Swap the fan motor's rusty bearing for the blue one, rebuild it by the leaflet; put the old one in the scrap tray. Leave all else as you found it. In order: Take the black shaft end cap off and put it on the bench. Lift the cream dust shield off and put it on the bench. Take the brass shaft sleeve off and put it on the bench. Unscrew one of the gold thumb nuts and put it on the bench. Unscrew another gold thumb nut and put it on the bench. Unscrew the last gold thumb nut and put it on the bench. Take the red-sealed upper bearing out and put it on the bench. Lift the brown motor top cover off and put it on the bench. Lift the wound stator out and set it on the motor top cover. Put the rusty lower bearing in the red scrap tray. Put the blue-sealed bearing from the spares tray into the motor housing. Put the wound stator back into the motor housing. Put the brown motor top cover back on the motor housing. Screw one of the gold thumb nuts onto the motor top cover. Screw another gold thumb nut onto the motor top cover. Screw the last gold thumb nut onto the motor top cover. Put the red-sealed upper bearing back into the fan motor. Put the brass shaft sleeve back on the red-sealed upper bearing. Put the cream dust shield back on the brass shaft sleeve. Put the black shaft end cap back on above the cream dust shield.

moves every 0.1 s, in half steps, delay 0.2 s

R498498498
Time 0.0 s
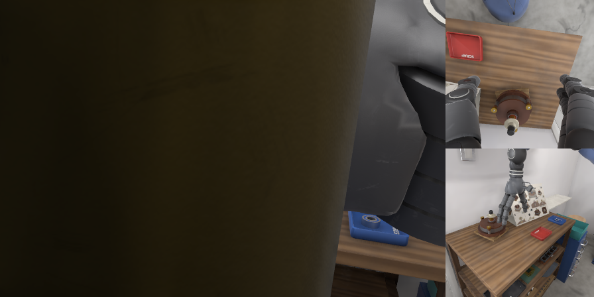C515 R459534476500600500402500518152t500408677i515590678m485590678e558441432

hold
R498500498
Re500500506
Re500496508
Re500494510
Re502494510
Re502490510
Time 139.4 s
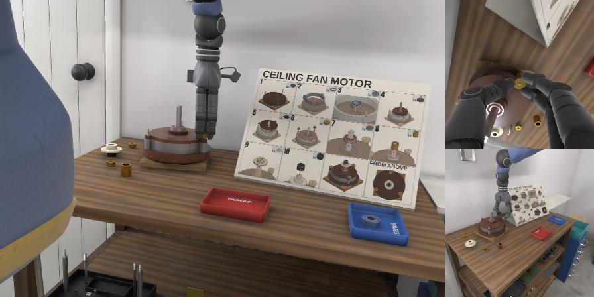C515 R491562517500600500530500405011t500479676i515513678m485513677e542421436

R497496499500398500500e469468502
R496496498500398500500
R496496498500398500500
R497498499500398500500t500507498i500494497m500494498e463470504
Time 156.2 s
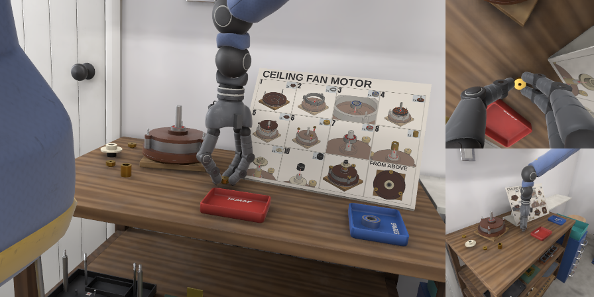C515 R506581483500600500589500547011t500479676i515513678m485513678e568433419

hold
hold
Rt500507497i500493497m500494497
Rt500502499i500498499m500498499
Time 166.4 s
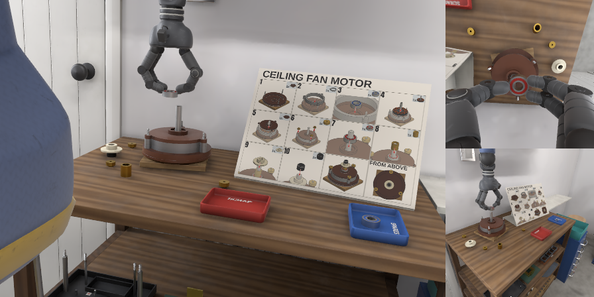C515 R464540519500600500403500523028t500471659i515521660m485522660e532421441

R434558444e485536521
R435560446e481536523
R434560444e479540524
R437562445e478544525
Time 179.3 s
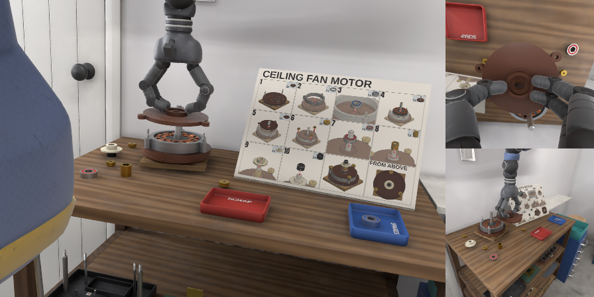C515 R475550491500600501403500523042t500466660i515530661m485530661e555425428

R500588458e515558510
R498592469e511566514
R495578484e502556515
R498564492e498544513
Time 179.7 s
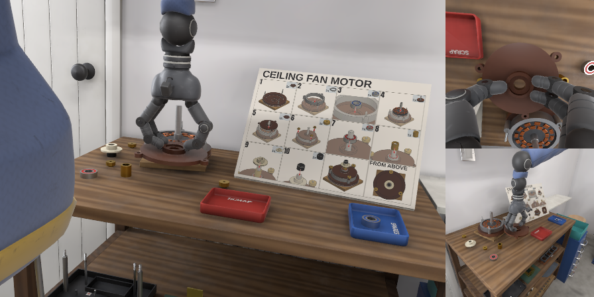C515 R476570480500600500403500523042t500466660i515530661m485530661e558438430

R498538497
R499518498
R499506498
hold
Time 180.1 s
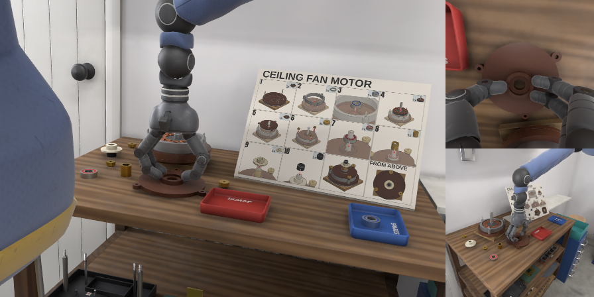C515 R476583479500600500403500523042t500466659i515531661m485531661e557444433

hold
R497496499
hold
hold
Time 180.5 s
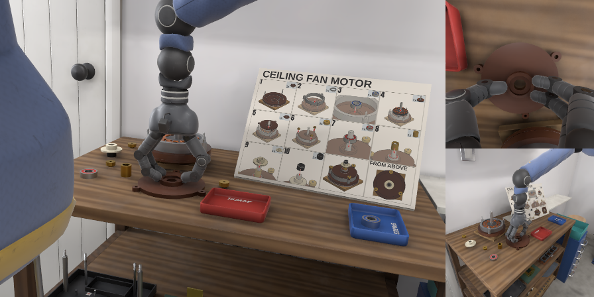C515 R476583478500600500403500523042t500466659i515531661m485531661e557444433

hold
R497496499500500500500
hold
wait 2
R499498498t500509497i500492497m500492497
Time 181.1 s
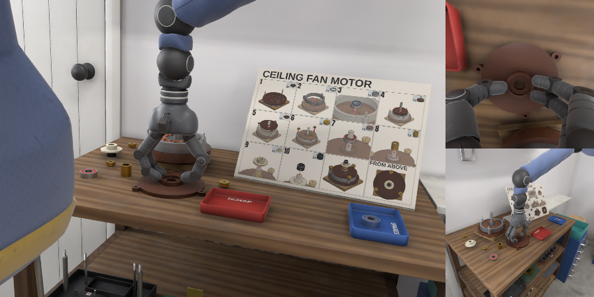C515 R476583479501600500403501523042t500466659i515531661m485531661e557444433

Rt500502499i500498499m500498499
Rt500499500i500501500m500501500
Rt500497500i500503500m500503500
Rt500496501i500504500m500504500
Rt500495502i500505500m500505501
R497492499t500505500i500493499m500497499
R497476499t500508499i500494499m500494499
R499456503t500504498i500499499m500498499
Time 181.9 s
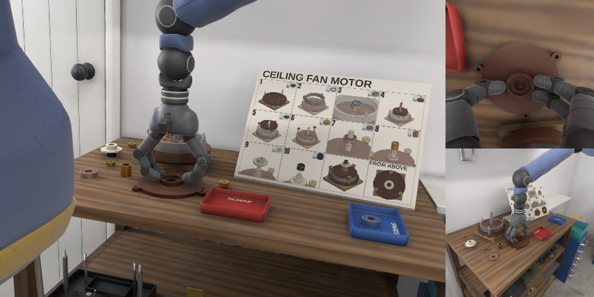C515 R476583479500600500403500523050t500462660i515534661m485535662e557444433

R498436515t500509496i500495497m500493497
R496422528500500500500t500512495i500491496m500490496e495456491
R494420548t500504501i500496500m500496500e485452498
R493422562t500497502i500501501m500501501e475460505
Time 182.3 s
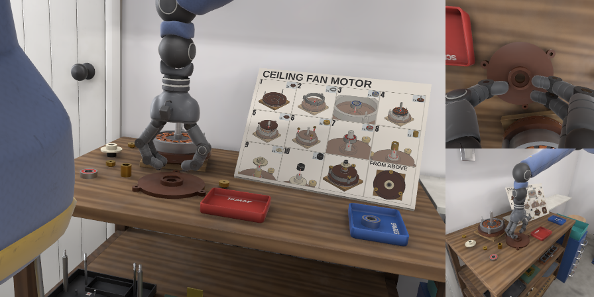C515 R476572481500600500403500523034t500472657i515528659m485529659e558436430

R493426567t500498501i500500501m500499501e472464507
R494426569t500500501i500499501m500499501e468464510
R495426570t500502500i500497500m500497500e465466512
R495426570t500507498i500494498m500494498e465468512
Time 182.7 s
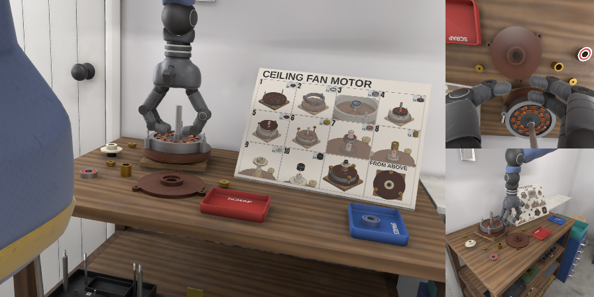C515 R475558493500600500403500523030t500473658i515526659m485526659e553429431

R494432564t500500501i500500501m500500501e463472513
R494442564m500501501e460474515
R496470568
R496494572t500498500i500501500
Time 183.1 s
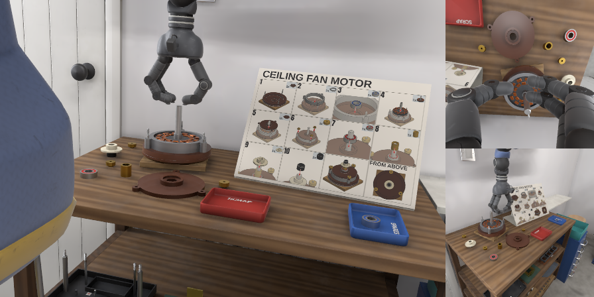C515 R475541510500600500403500523023t500477658i515522659m485522659e543419434

R495508566m500501500
R497508553
R498504527
hold
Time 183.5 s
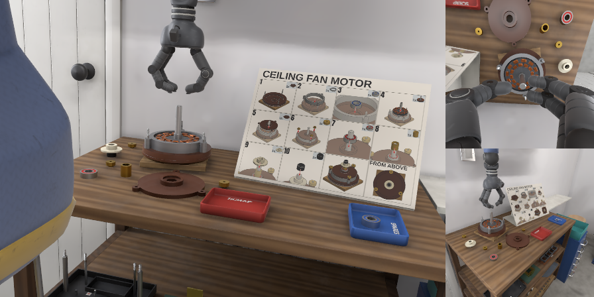C515 R474540524500600499403500523027t500474659i515524660m485524660e535421439

R498496497
hold
Rt500500501i500501501m500501501
Rt500491509i500510508m500509508
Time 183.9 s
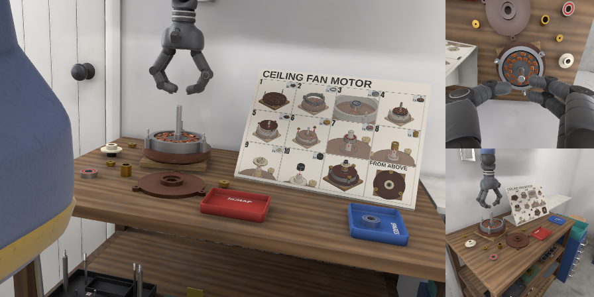C515 R474540527500600500403500523027t500474658i515524660m485524660e533422441

Rt500471519i500531518m500531518
Rt500450518i500547518m500546518
Rt500447509i500550510m500550510
Rt500463500
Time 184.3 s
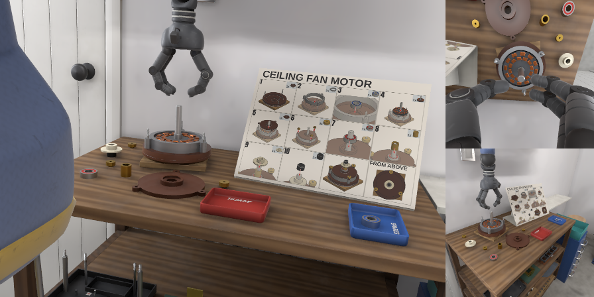C515 R474540528500600500403500523065t500456673i515543674m485543674e533422441

Rt500482497m500516498
Rt500493498i500510498m500510498
hold
R497500499t500504500i500498499m500497499
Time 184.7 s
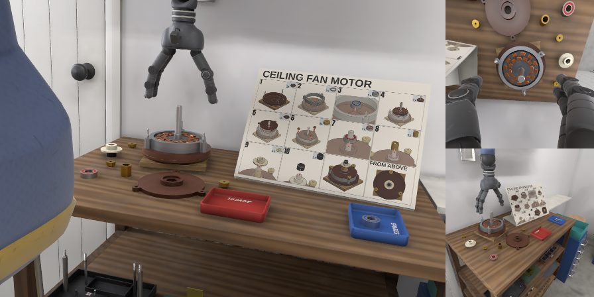C515 R474540528500600500403500523151t500411678i515584680m485584680e533422441

R497510499t500512500i500489500m500489500
R499520498m500490499
R499524498t500510499i500490499m500490499
R497524499t500507499i500490499m500490499
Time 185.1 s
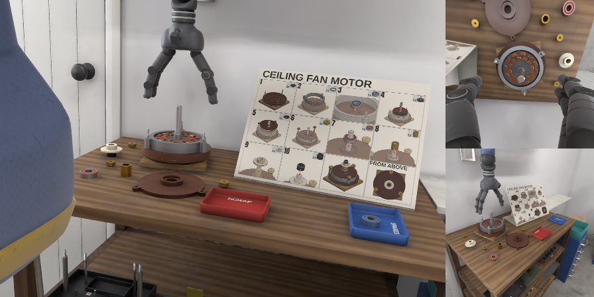C515 R474541528500600500403500523147t500414677i515584679m485583679e533423441

R496524498t500507500i500490500m500489500e497514507
R496524498t500506500i500489500m500488500
R496522498t500507500i500488500m500488500
R497520499t500507500i500489500m500488500
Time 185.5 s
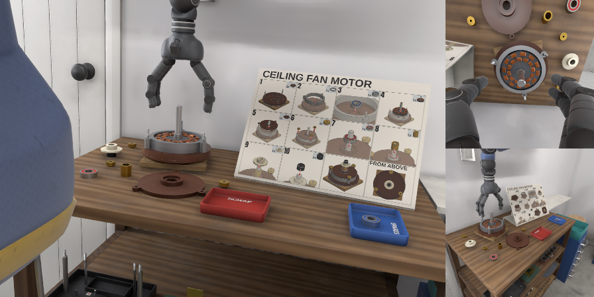C515 R474548528500600500403500523120t500426677i515569678m485569678e533427443

R499516498t500508500i500489500m500488500
R499510498t500508500i500488500m500488500
Rt500509500i500488500m500488500
R497498499t500509500i500488500m500488500
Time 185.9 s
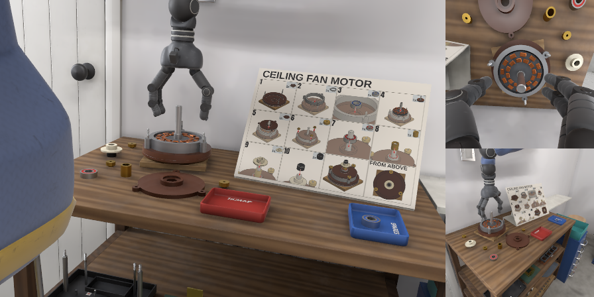C515 R474553528500600500403500523097t500435677i515555678m485554678e534429443

Rt500502500i500495500m500495500
Rt500502500i500495500m500495500
R499498498t500503500i500495500m500495500
Rt500505500i500495500
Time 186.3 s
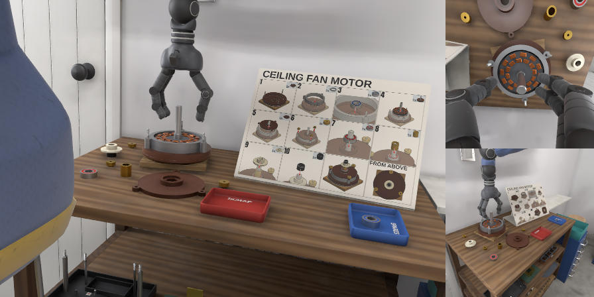C515 R474553528500600500403500523078t500443677i515544678m485543678e533430444

Rt500505500i500495500m500495500
Rt500505500i500495500m500495500
Rt500505500i500495500m500495500
Rt500505500i500494500m500495500
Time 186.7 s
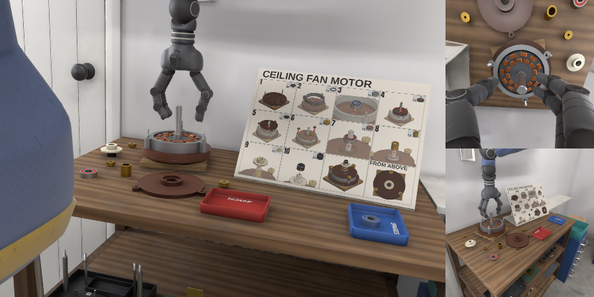C515 R474553528500600500403500523069t500447677i515539678m485538678e534430444

Rt500505500i500494500m500495500
Rt500505500i500494500m500495500
Rt500505500i500494500m500495500
Rt500505500i500494500m500495500
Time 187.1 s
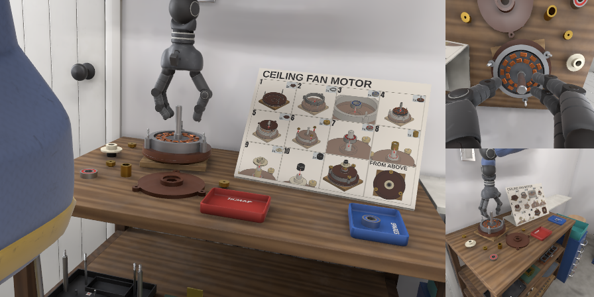C515 R474553528500600500403500523055t500454677i515532678m485531678e534430444

Rt500505500i500494500m500495500
Rt500505500i500494500m500495500
Rt500505500i500494500m500495500
Rt500506500i500494500m500495500
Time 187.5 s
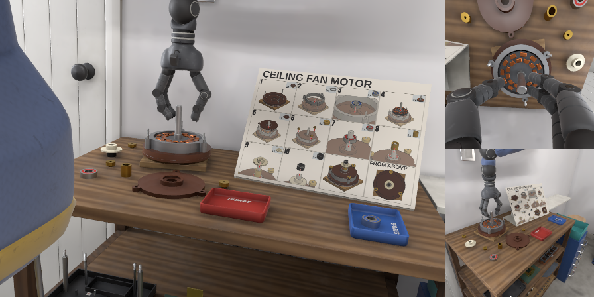C515 R474553528500600500403500523045t500459677i515526678m485526678e534430444

Rt500506500i500494500m500495500
Rt500506500i500494500m500495500
Rt500506500i500494500m500495500
Rt500506500i500494500m500495500
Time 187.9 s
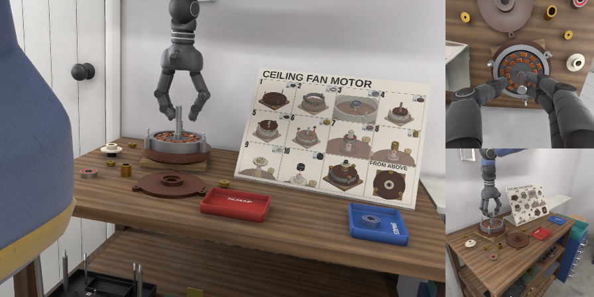C515 R474553528500600500403500523030t500466677i515518678m485520678e534430444

Rt500506500i500494500m500495500
Rt500506500i500499500m500495500
Rt500506500i500500499m500495500
Rt500506500m500495500
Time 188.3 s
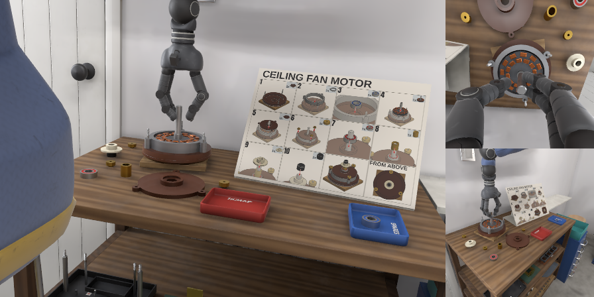C515 R474553528500600500403500523017t500474677i515512679m485514678e534430444

Rt500506500m500494500
Rt500506500
Rt500506500
Rt500506500
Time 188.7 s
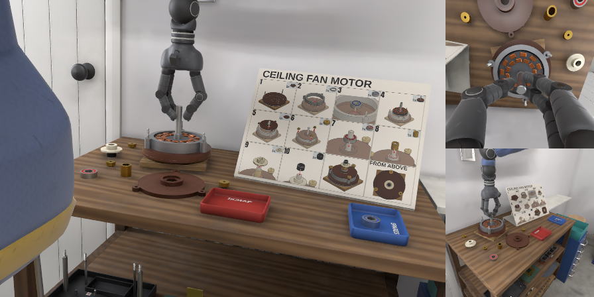C515 R474553528500600500403500523009t500480677i515513678m485510679e534430444

Rt500504498i500497499m500494498
Rt500510495i500490496m500488495
Rt500516492i500485494m500483492
Rt500518491i500484493
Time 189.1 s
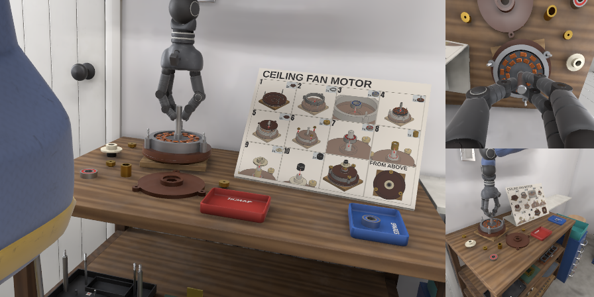C515 R474553528500600500403500523004t500485677i515513678m485508679e534430444

R496496498t500512495i500488495m500496498
Ri500487495m500500501
Rm500501501
hold
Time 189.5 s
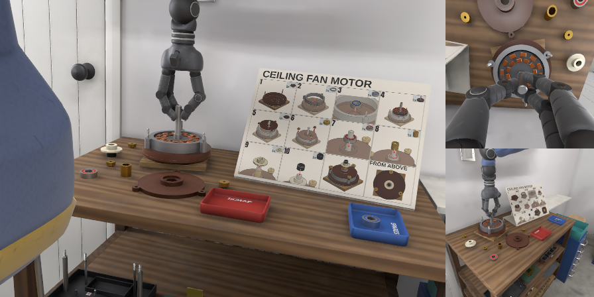C515 R474554528500600500403500523000t500487676i515512678m485499675e534430444

hold
R499494498
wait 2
Ri500485494
hold
